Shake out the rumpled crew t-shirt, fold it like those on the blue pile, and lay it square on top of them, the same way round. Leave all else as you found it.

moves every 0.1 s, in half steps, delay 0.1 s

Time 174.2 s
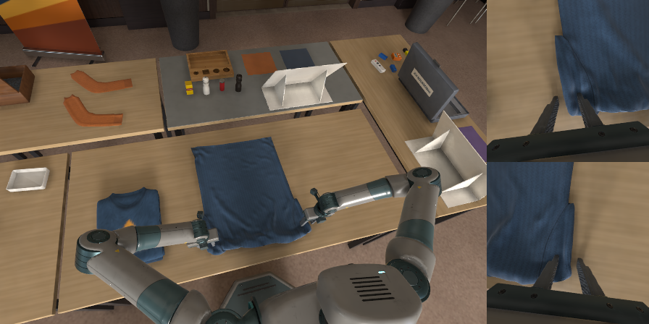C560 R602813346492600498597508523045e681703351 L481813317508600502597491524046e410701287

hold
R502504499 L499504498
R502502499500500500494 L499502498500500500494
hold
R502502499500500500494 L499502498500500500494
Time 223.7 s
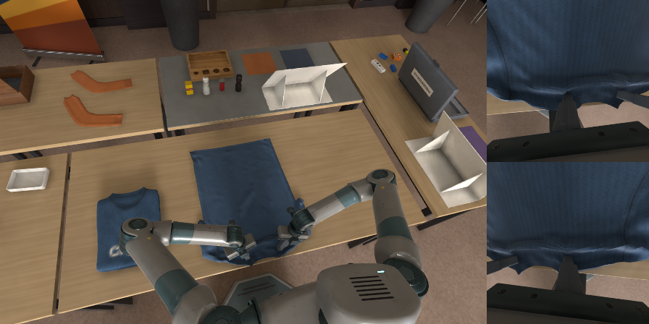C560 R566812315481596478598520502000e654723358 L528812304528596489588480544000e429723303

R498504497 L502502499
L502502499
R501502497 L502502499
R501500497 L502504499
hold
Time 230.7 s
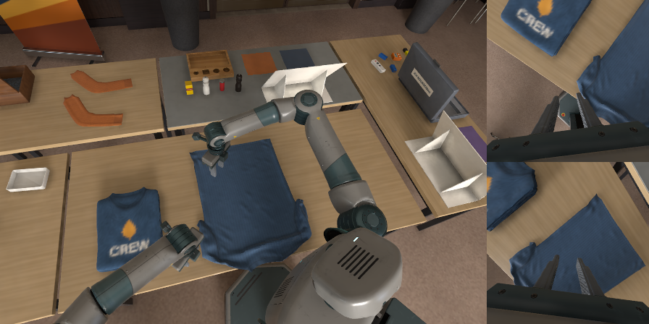C560 R487754383500600501552500586044e567673409 L470754292500600500552500586044e417673227

B505491546
B504493536
B503495525
B502497514
hold
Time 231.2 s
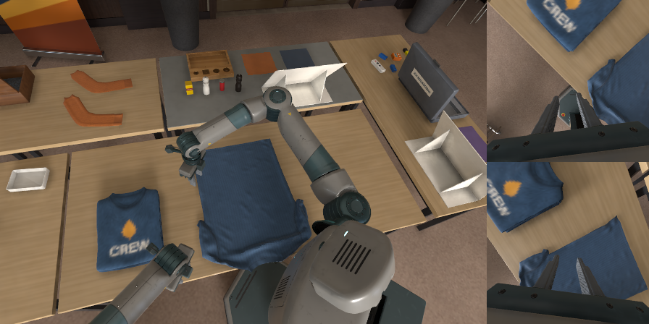C560 R468754373500600501537499593044e543673410 L466754279500600500537500593044e423673207

hold
hold
hold
hold
R502502499 L502504499
R502516499e496520498 L502516499e500520500
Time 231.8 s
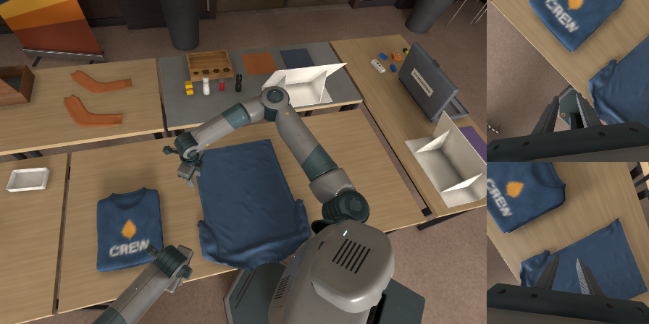C560 R467754372500600501536500593044e542673410 L466754279499600500537500593044e424673207

R502534499e496538498 L502534499e500538500
R502552499e496558498 L502552499e500556500
R502564499e496566498 L502564499e498566501
R502568499e494568499 L502568499e498570501
R502558499e496560498 L502558499e498560501
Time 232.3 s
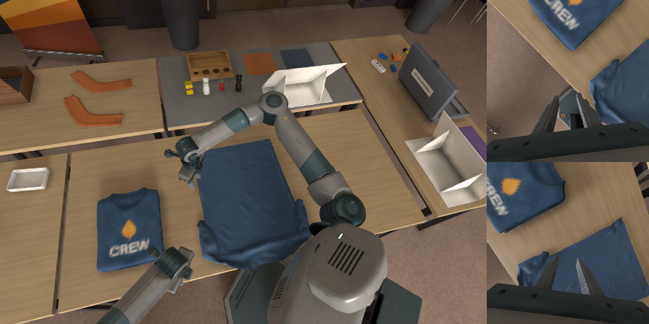C560 R467761372500600501537500593044e542680410 L466762279499600500537500593044e424680207

R502552499e496556498 L502554499e500556500
R502544499e496552498 L503544498e502548499
R503530498e496540498 L503530498e501538497
hold
hold
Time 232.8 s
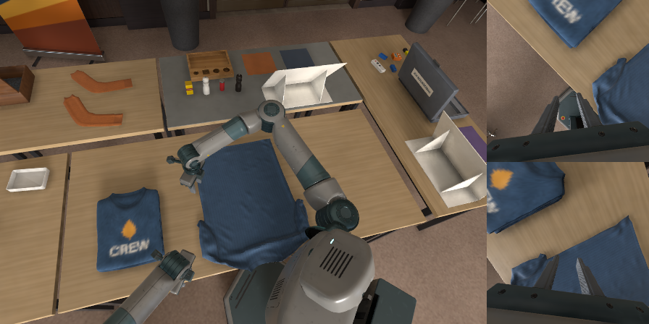C560 R467772372500600501537500593044e542691410 L466772279500600500537500593044e424691207

hold
hold
R498506515500506500500 L504506507500506500500
R493510533502514499500 L508512516502514499500
R487520558503526501500 L513520527502526499500
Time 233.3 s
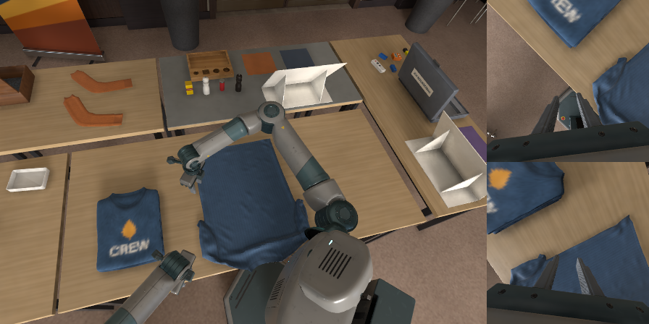C560 R467773373500600501538499593044e542692410 L466773279500600500538500592044e424692207

R483526577503536501500 L516526537502536499500
R480530591503542501500 L519528540501542497500
R480528598503544501500 L521530544502544496500
R480528598504544500500 L520530542502544496500
R480530598506546501500 L518532543503544498500
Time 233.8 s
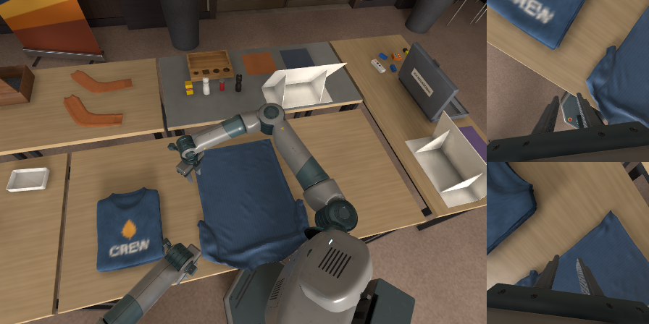C560 R463778389501600502560498580044e543695411 L469779286502600501560498580044e423696215

R480532598506546501500 L520530542503544498500e501522547
R478532599506546501500e480522491 L520532542503544498500e503520546
R478532599506544501500 L521532544503546498500e503518550
R476532601506544501500 L521532544503546498500
R478534599504544500500 L521532544503546498500
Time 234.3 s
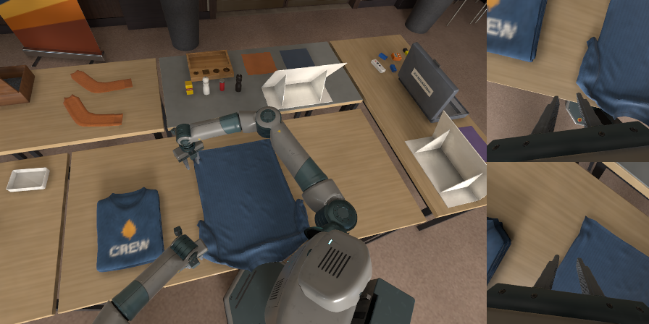C560 R458785409502600504581496558044e541699411 L472785295504600502581496558044e423700224

R477532598504544500500 L520534542503544498500
R479530589506544501500 L519532540503544498500
R481530581506542501500 L516534537503542498500
R484542572506534501500 L513546532503534498500
R485556566504522500500 L509562530502522499500
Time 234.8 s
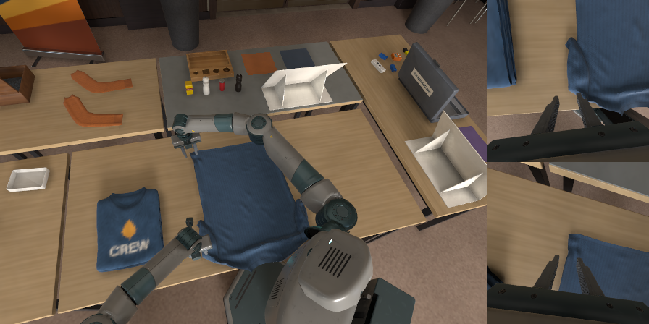C560 R453792428504600505595495531044e534705406 L476792304506600502595493531044e425705234

R487576554 L504580526
R489590543503504501500 L499592524
R493586530 L497586518
R497570521 L499572513
R499544510 L501544509
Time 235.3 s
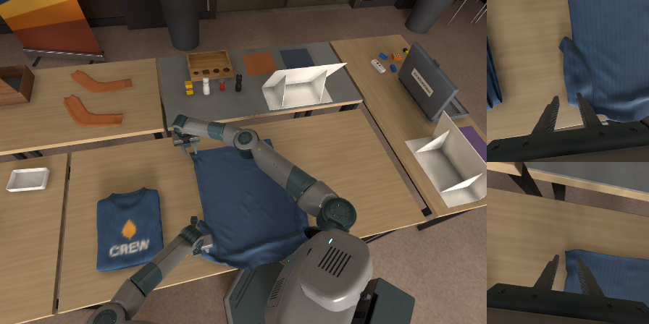C560 R451807438505600505597494524044e522718396 L476808309507600501597493524044e427716240

L501522502
hold
hold
R507498496
hold
hold
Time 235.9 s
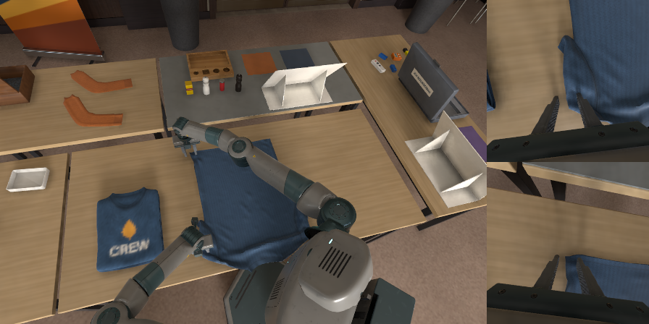C560 R450812440504600506597494524044e517723390 L476812310507600502597493524044e428720241

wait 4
L501500497
R506498494 L501502497
R506502494
R506504494 L502504499
R506504494 L502504499
R506504494 L502506499
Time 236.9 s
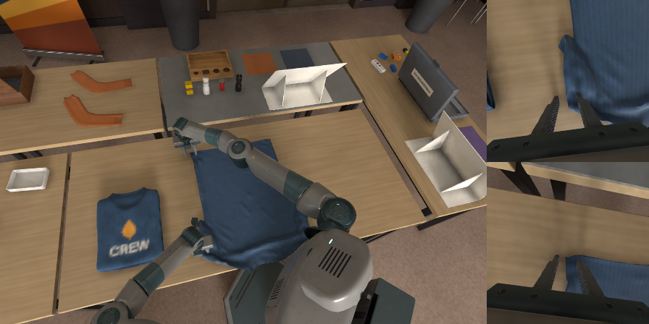C560 R450812440504600506597494524044e516724389 L476813310507600502597493524044e428720240

R506504494 L502506499
R507504496
R507504496500500500493 L501502497500500500493
R507502496
hold
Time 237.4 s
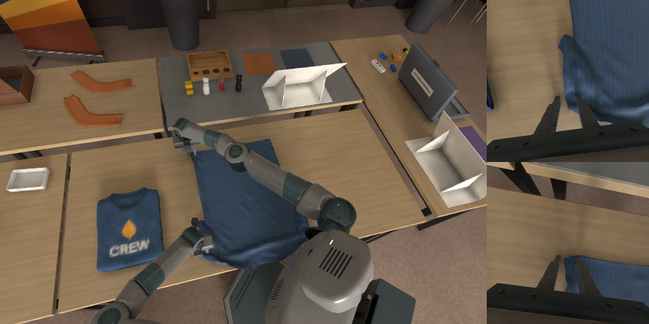C560 R450813440504600506597495524037e514726385 L476813310507600502597493524037e428720240

hold
R508502495502502499493 L499504498500500500492
hold
R507502493502500499490 L499504498498500501493
R507502496500500500490 L499502498
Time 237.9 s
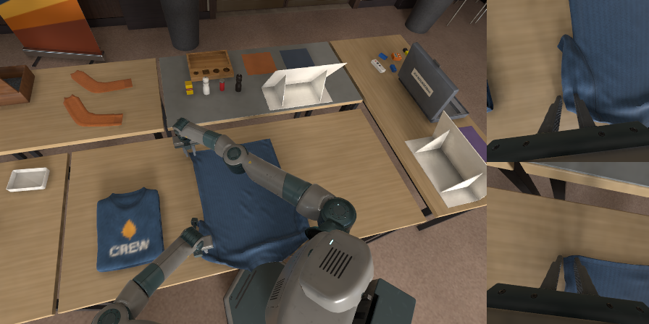C560 R450813440504600506597494524020e512726383 L476813310508600502597492524023e428721240

R506502494 L499502498498500501497
L499504498
R506502494500500500493 L499504498500500500492
hold
hold
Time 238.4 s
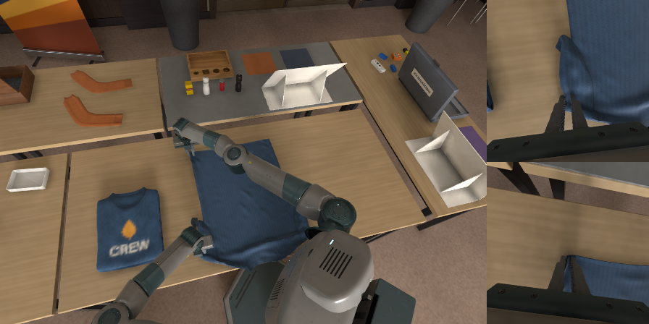C560 R450813440505600506597494524013e512726383 L476813310508600502597492524014e428720240

hold
R504502495501500502494 L501502497499500503493
L501502497499500503493
L501504497
R506502494
hold
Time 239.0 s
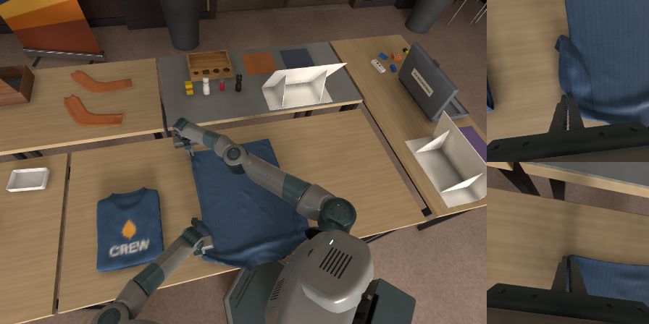C560 R450813440504600506597494524006e512726383 L476813310507600502597493524005e428720240

hold
hold
L501502497
hold
hold
L502504499
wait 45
R506494494e539488546 L502492499
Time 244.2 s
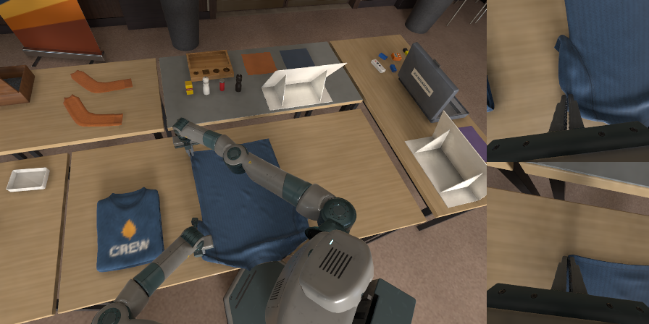C560 R450813440505600506597494523006e512726383 L476813310507600502597493524005e428720240

R507486496500498504500e562476572 L504480500499500503500
R512474497498498508495e576464586 L510462501499500506500
R515460498498500511500 L515446502498500508500
R519454497497500514500 L523436502496500509500
R519454497497500514500 L525436503496500509500
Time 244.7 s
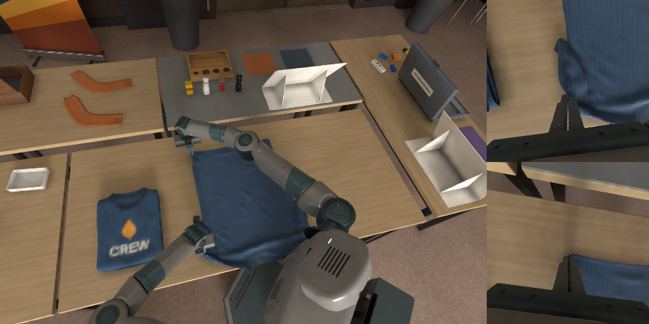C560 R451810440501600506597498524003e523721396 L477808310504600501597496524005e428717242

R521460499496498512500 L529438505498500508500
R523464502496498512500 L533442507498500508495
R525466503496500509500 L539444509498500508500
R529466505498500511500 L544448510498500508500
R531466504498500511500 L550454511498500508500
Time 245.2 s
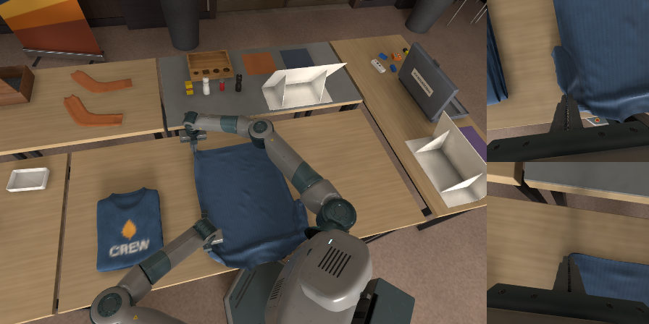C560 R455803441493600504597506525003e537714407 L483796312498600500597502524004e429709250

R534470505496500509500 L551458510497500507500
R534474505496500509500 L554464511497500507500
R535476506496498509500 L554466511497500507500
R538478507498498511500 L559472510498500508500
R538482507498498511500 L560476512498500508500
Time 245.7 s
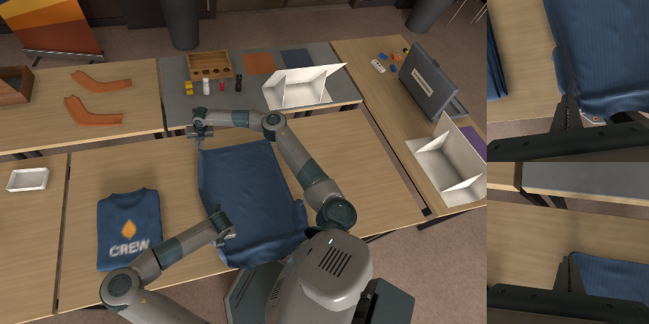C560 R462798442486599503596513525003e549711414 L493788314493600498597507524003e434704262

R539484506498500511500 L562482512498500508500
R541488505496500509500 L564484514498500508500
R542490506496500509500 L564490514498500508500
R542494506496500509500 L564494514498500508500
R542498506496500509500 L564500514
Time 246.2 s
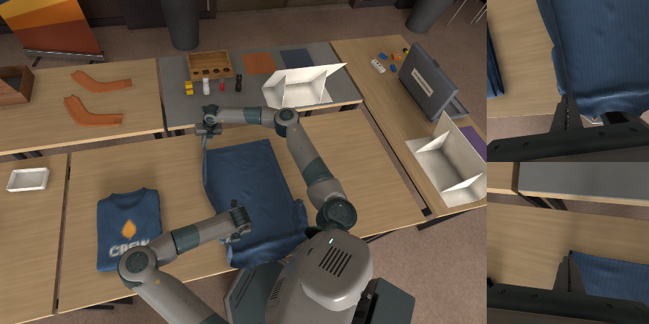C560 R469795444479598501595520525003e562709419 L506785317487599497596513524003e442701276

R541500505498500511500 L566502515500500507500
R539502506498498511500 L565510513500500507500
R539506506498498511500 L564518514498500508500
R536510508498498511500 L561524513498500508500
R535514506498500511500 L558528513498500508500
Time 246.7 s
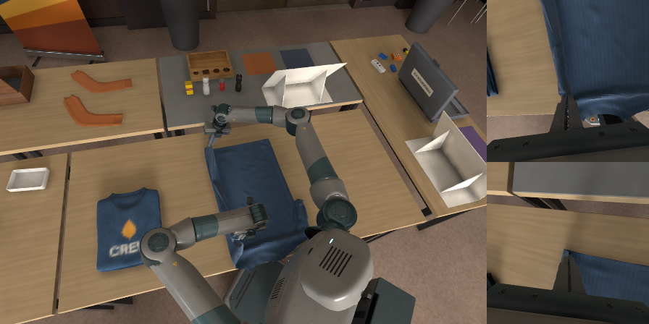C560 R477796446472596499593527525003e574710422 L518787321482598496595518524003e454702289

R530518507498500511500 L554536511498500508500
R527522504498500511500 L551542510499500510500
R524526504496500512500 L545548507499500510500
R524530504496500512500 L539550506499502510500
R521530503497498514500 L531554504498502508500
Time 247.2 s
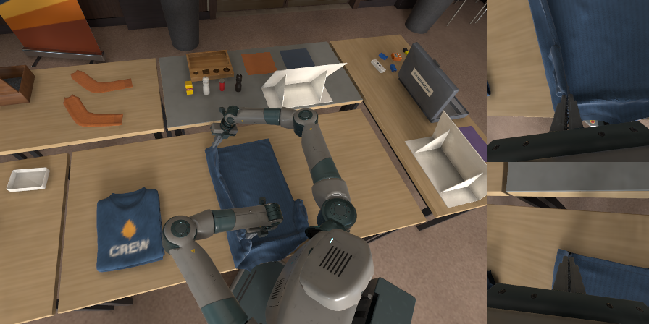C560 R483801448465594497591534524003e583713423 L528795323476597494594525523003e466707300

R517532501499498513500 L524556501498500508500e540550522
R512528500498500511500 L517552501498500508500e533556515
R506522498498500508500 L514542500e523558507
R503512498 L507526500500500504500e513542501
Le507524500
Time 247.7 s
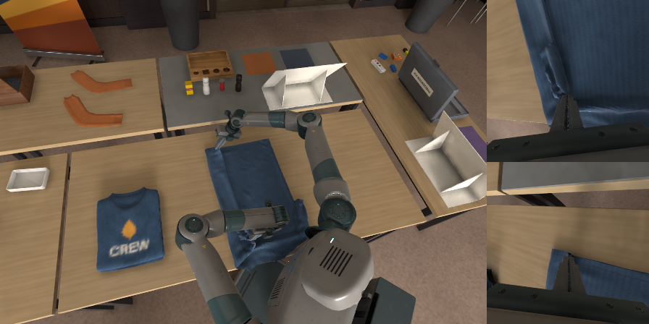C560 R486807449459591495588541524003e589717423 L533805324471595493593530523003e475717305

hold
hold
L501500497
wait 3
R500496496
R498496494
hold
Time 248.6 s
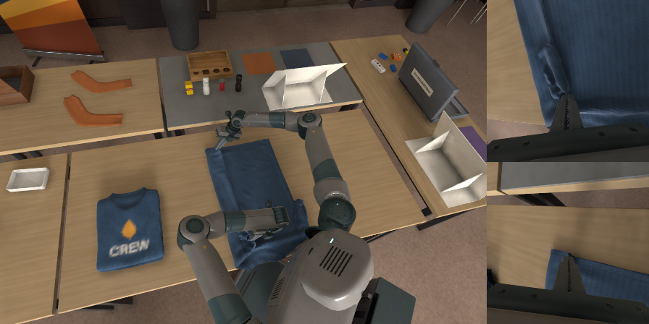C560 R486807449458591495588542524003e589718423 L533806324470595493592530523003e475720305

hold
hold
R506498498 L503498498
R512500500 L504500500
R520502502 L509500499e506512501
R525504503 L512500500e507522500
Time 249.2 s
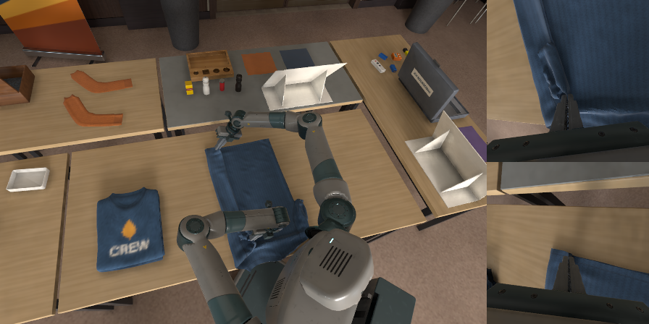C560 R486808448458591495588542524003e590718423 L533806324470595493592530523003e476720305

R527504504 L514502500e508534497
R528506506 L515504502e510540496
R528506506 L515504502e510538496
R528506506 L514504500e512538497
R524504504 L512504500e510532496
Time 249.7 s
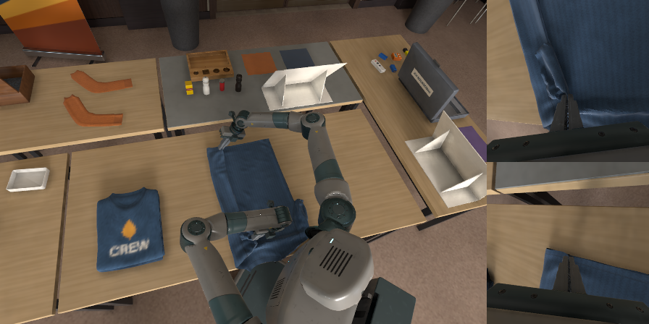C560 R491809450458591495588542524003e593718423 L536807325470595493592530523003e477725305

R518502503 L509502499e508526497
R512500500 Le505520497
L503500501
hold
hold
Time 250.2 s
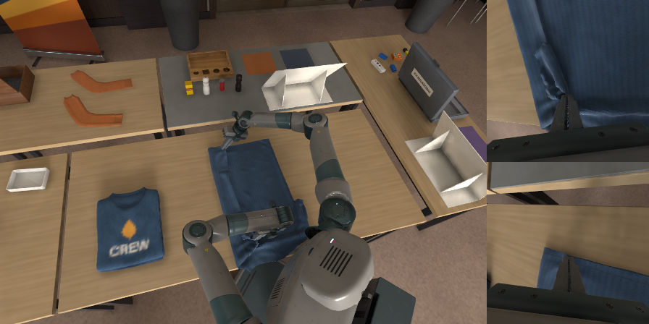C560 R494810451458591495588542524003e596718423 L537808325470595493592531523003e478730304

hold
R504496500 L507502496501500497500
R508496502 L511504495503500493500
R510496505 L514506496502500489500
R510496505 L514506496502500489500
R508496505
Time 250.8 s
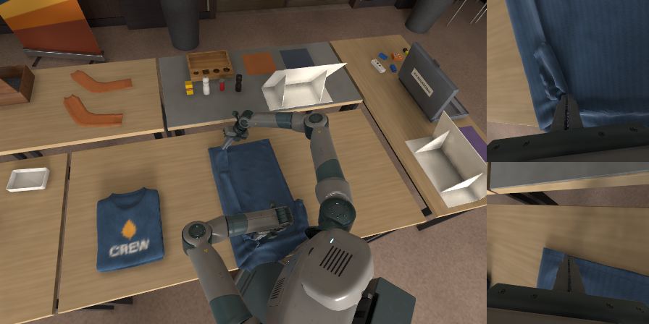C560 R495810451458591495588542524003e597718423 L538809325473596494593528523003e478731303

R506496501500500500514 L507502496501500494514
R503496498500500500511 L502500496501500497511
hold
hold
hold
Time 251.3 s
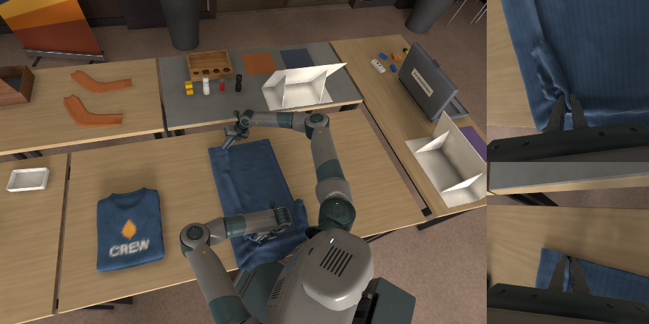C560 R496810452458591495588542524014e597718423 L540809325477597494594524523014e476733302

hold
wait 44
R502496499501500502512 L502498499500500500512
R504494500 L502496499
R512492500500500500510 L504490500500500500522
R520486502 L504482500
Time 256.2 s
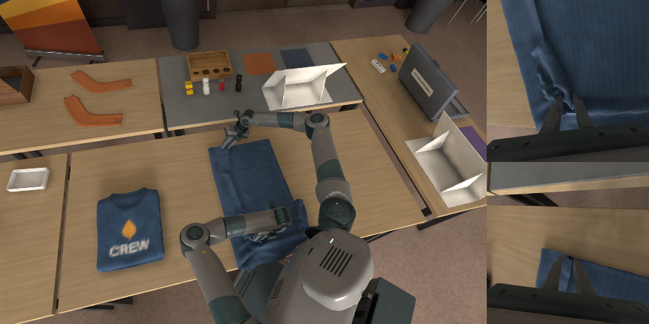C560 R496810452458590495587542524035e598718423 L540809325477597494594524523036e476733302

R525478503500500500504 L504474500501500502504
R527462504 L503460498
R527452504 L503452498
R521458503 L501460497
L501476497
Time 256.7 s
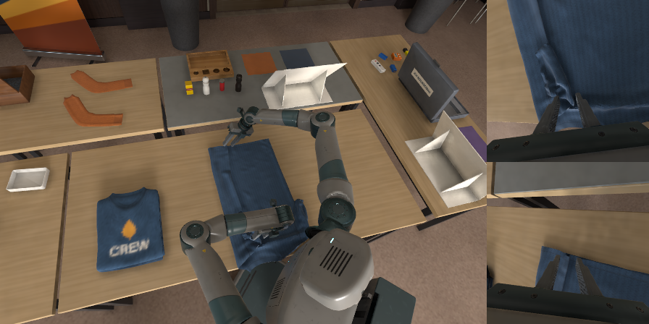C560 R501804454457590495587542524040e602716423 L540803326476597494594524523040e477729303

hold
hold
R501496497
hold
R501494497500500500505 L501496497501500497504
R501478497 L498480497502500492500
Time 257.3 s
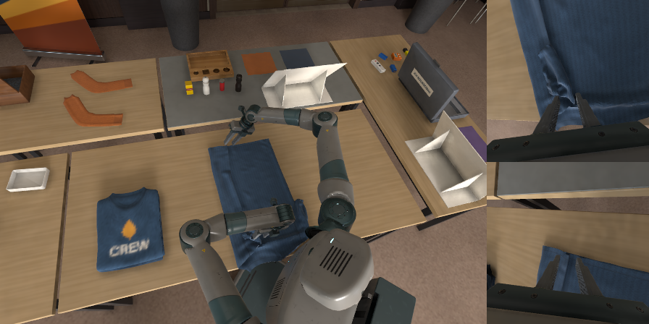C560 R502802454458590495587542524040e604715423 L540801325476597494594524523040e477728304

R501458497 L495460496503500486500
R506430491e513472501 L491438496506500480500
R519408485502498499508 L485424498507500474500
R542402473502494492500 L477428501507500477500
R563404462505488485508 L471440502504500483504
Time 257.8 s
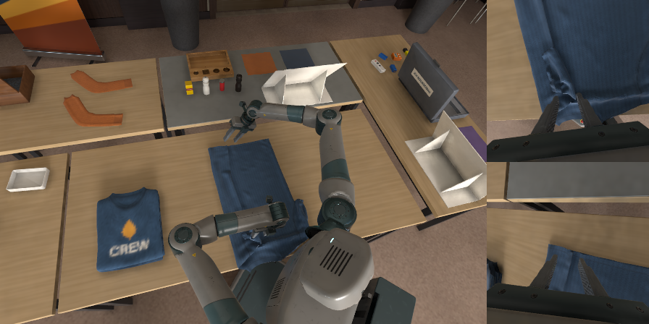C560 R504792453458591495587542525053e607711423 L539792325488599497596512524044e469725300

R578410455506486480500 L464454504502500489500
R584414453506484480507 L461460506501500494503
R586416452506484480500 L459464507501500494500e466488472
R586414452506484480507 L458466505
R588414451505484478500 L459468507
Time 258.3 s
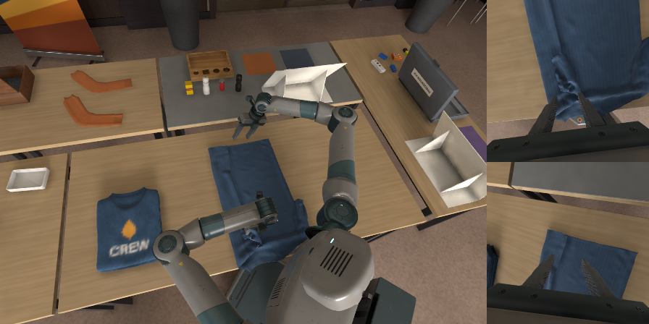C560 R519775445470595496589530534075e619704421 L532783327495600499597505524051e459721293

R588412451505484478507 L459468507501500497504
R588412451505484478500 L459466507502500496500
R588414451505484478507 L458466505
R588414451505484478500 L460464504502500496500
R588416451505484478508 L461464506501500497505
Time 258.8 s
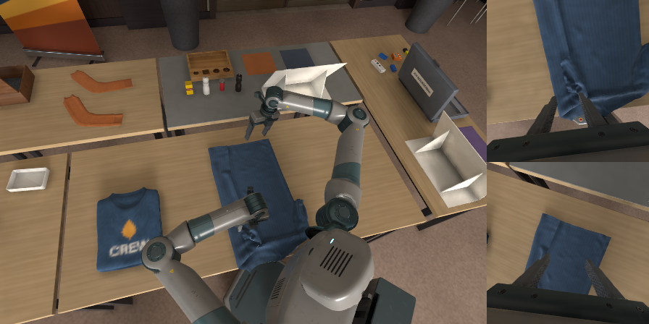C560 R535758436484599497588516545089e628701418 L523776329497600500597503524055e453717287

R588414451505484478500 L461464506501500497500
R586418452505484478503 L462466503501500497500
R576426459504486481500 L466472503501500497500
R561440466502488485500 L473478503501500497500
R540462477 L484486501
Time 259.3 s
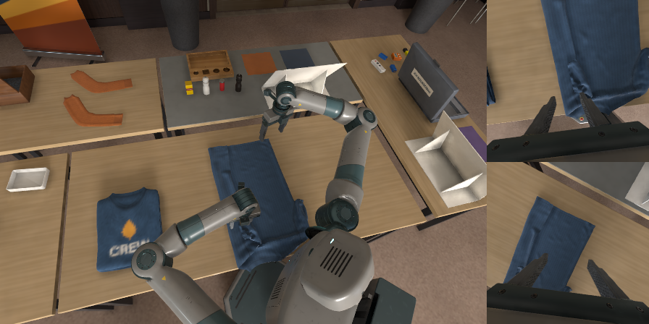C560 R552742427497600501584502554100e634699415 L516770330500600500597500524060e448713282

R522478486
hold
hold
hold
hold
L507514496502500499503
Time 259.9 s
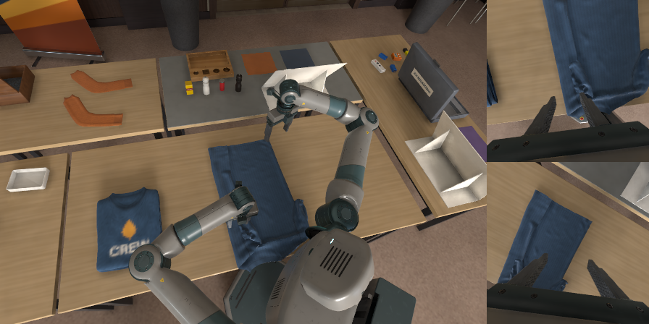C560 R555739425500600500583500556100e636699415 L514769330500600500597500524060e447713281

R501498497 L514534496501500497495
L522560493502500496500
L528578492502500496495
L532592491502498496500
L537598491501500494496
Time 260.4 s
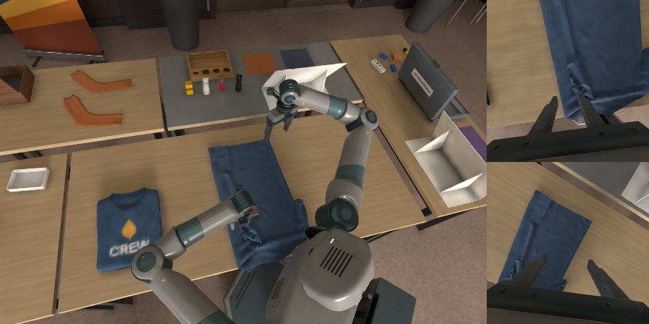C560 R555739425500600500583500556100e635699415 L517777330502600501597498524050e447718280

L538600492501500494500
L539602494
L530604495502500496500
L521602496
L510588496e514564484
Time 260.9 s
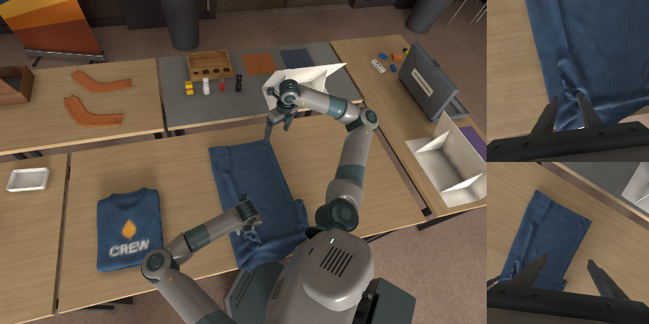C560 R555739425500600500583500556100e635699415 L524797329505600501597495524046e451732280

L505570497
L502544499
L502522499
hold
L501502497
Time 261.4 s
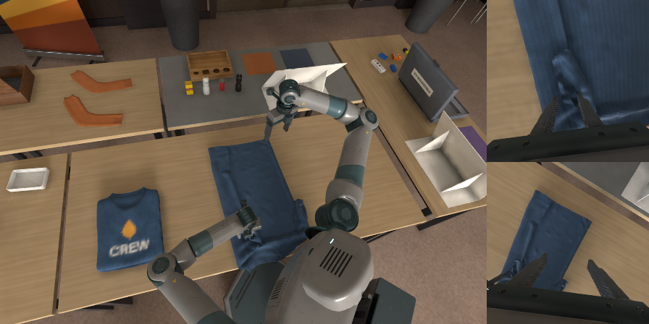C560 R555739425500600500583500556100e635699415 L525810329506600502597494524046e453741278

hold
hold
hold
L501498497500500500490
hold
hold
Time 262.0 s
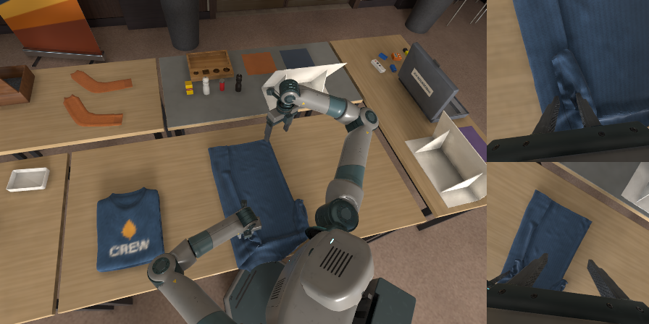C560 R555739425500600500583500556100e635699415 L525811329506600502597494524036e453742278

hold
L501498497500500500490
hold
hold
hold
L501498497500500500490
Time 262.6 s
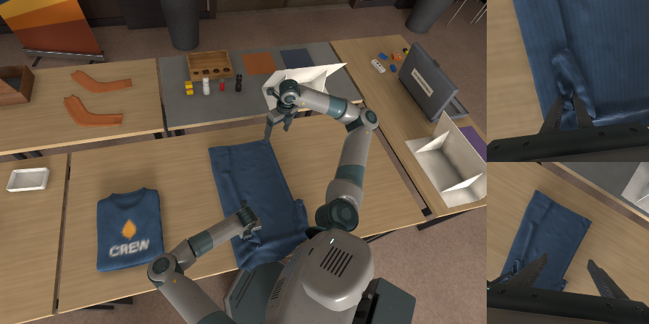C560 R555739425500600500583500556100e635699415 L525811329506600501597494524027e453742278

L501498497500500500490
hold
hold
L501498497503500501492
hold
hold
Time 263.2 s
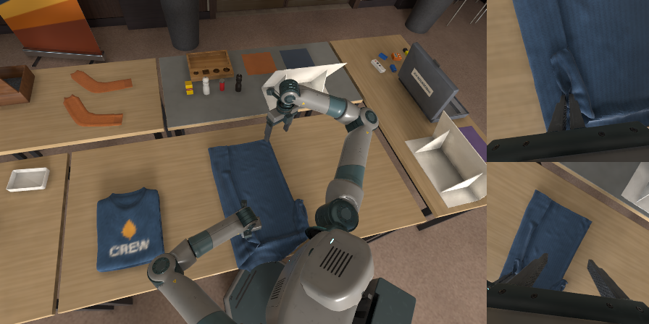C560 R555739425500600500583500556100e635699415 L525811329506600502597494524008e453742278

L501500497500500500500
hold
L501500497500500500495
hold
hold
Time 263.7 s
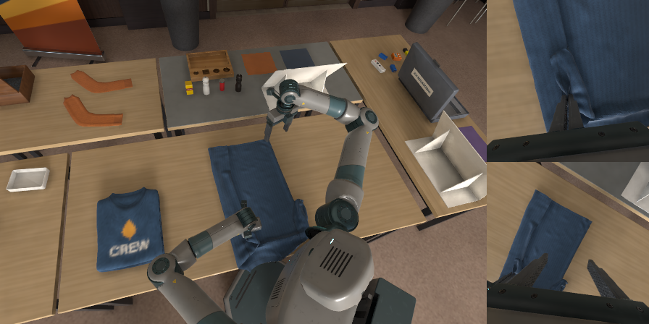C560 R555739425500600500583500556100e635699415 L525811329506600502597494524004e453742278

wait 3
L504490502498500501500
L509480504
L520466506
L531456508
L543454511
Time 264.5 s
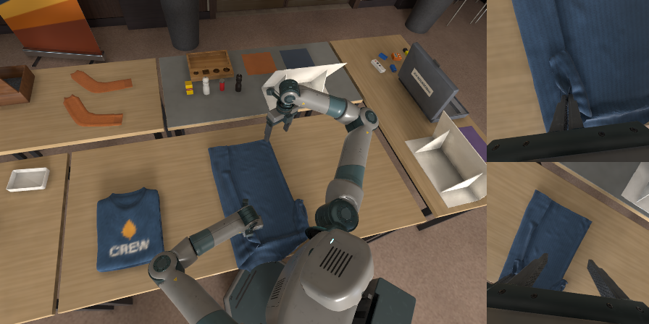C560 R555739425500600500583500556100e635699415 L527808330505600501597495524004e454740280

L550456511
L555464512
L559472514
L562480515
L563488517
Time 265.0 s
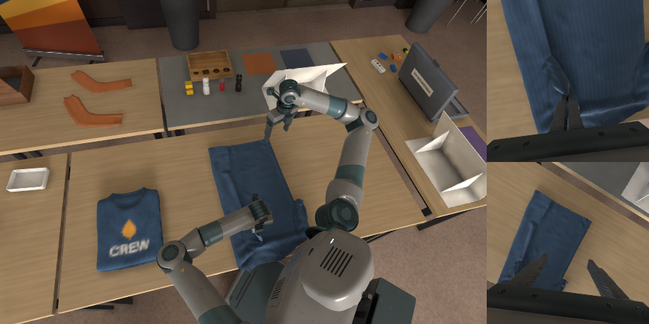C560 R555739425500600500583500556100e635699415 L537801333505600501597495524004e460737288

L565498516
L564508514
L558522513
L549534509
L535538506
